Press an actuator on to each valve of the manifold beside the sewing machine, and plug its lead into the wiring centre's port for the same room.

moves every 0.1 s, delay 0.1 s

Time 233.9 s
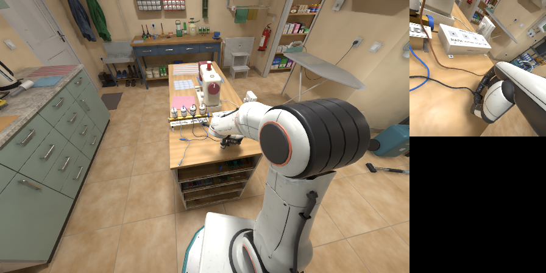C547 R537668387500600500570500572000t525552655i526578657m510564589r486561580l469560573e537536284

R500503498500500500500
R501499499
hold
hold
hold
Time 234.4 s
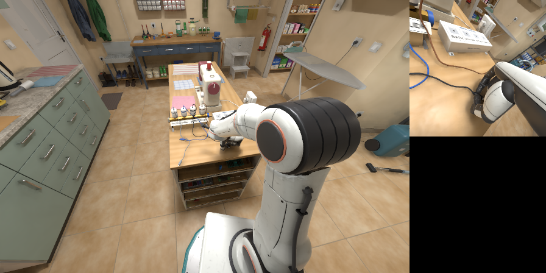C547 R537670387500600500570500571000t525552655i526578657m510564589r486561580l469560573e536536286

Rt501509496i501491495m500500501
Rt502513494i502488493
hold
Rt502514494i503487493
Rm500500499
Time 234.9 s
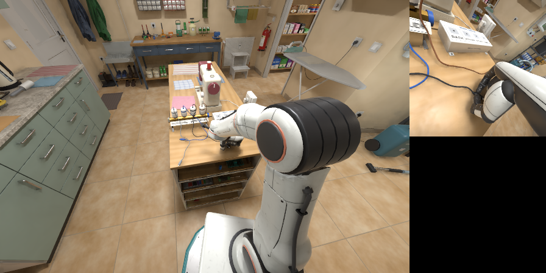C547 R537670387500600500570500571000t525552655i526578657m510564590r486561580l469560573e536536286

hold
hold
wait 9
R501500499t502510495i501488493
Rt501508496i500490494
R501500498t501507497i500491495
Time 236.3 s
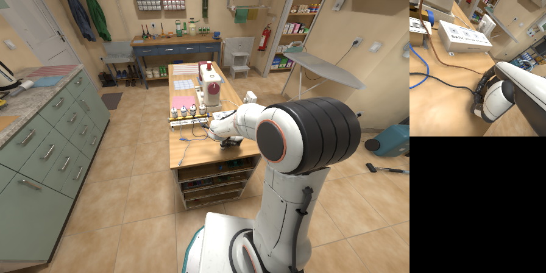C547 R537670387500600500570500571000t525553655i528578657m510564589r486561580l469560573e536536286

Ri501492496
R500499499501500500500t501506497i501493496
Rt501506498i501494497
Rt501505498
Ri501495497
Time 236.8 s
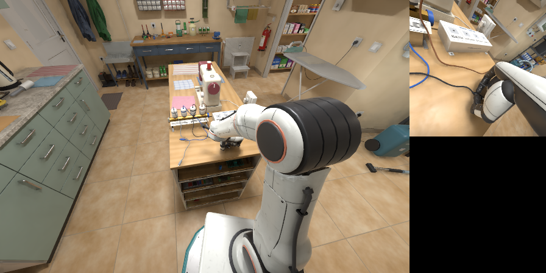C547 R537670387501600501570499571000t525552655i526578657m510564589r486561580l469560573e536536286

Rt500502499i500498499
Rt500500499i500501500
Rt500499500
Rt500498500i500502500
Rt500498500i500502500
